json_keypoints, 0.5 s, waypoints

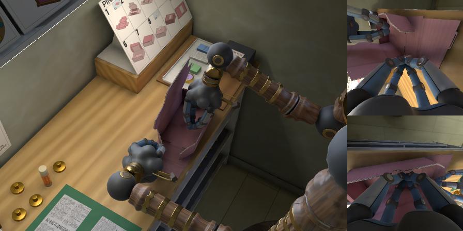R 559 -97 849, 7 32 -95, 64 71 29, 3, tips 0 -10 180, 7 0 177, 3 12 181, -7 2 180. L 615 62 842, 16 -85 -50, -76 22 -61, 0, tips 0 10 179, 9 0 180, 0 -9 180, -9 0 180. Base. Camera 171 737 1983, 32 -56 -77, -85 -53 4
{"right": {"points": [550.5, -134.6, 962.9, 552.0, -104.8, 846.1, 566.5, -88.5, 852.7], "thumb": [0.0, -10.5, 180.4], "index": [7.1, -0.3, 177.4], "middle": [3.3, 11.9, 181.2], "ring": [-6.8, 2.1, 179.7]}, "left": {"points": [595.4, 163.8, 901.9, 607.1, 64.1, 835.5, 622.3, 59.7, 847.7], "thumb": [0.0, 10.1, 179.4], "index": [9.1, 0.4, 180.3], "middle": [0.2, -9.4, 180.5], "ring": [-9.0, 0.2, 180.5]}, "base": [0.0, 0.0, 0.000]}

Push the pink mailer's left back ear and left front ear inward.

{"right": {"points": [532.7, -138.6, 963.1, 534.9, -107.8, 846.7, 547.6, -93.5, 852.4], "thumb": [0.0, 15.6, 163.2], "index": [-23.9, -0.3, 154.4], "middle": [-0.1, -26.6, 152.9], "ring": [27.5, -0.1, 151.9]}, "left": {"points": [595.4, 163.7, 901.9, 607.2, 64.0, 835.5, 622.4, 59.6, 847.7], "thumb": [0.0, -14.7, 162.6], "index": [-27.7, 0.4, 152.3], "middle": [0.2, 27.5, 152.6], "ring": [27.9, 0.3, 152.5]}, "base": [0.0, 0.1, 0.000]}
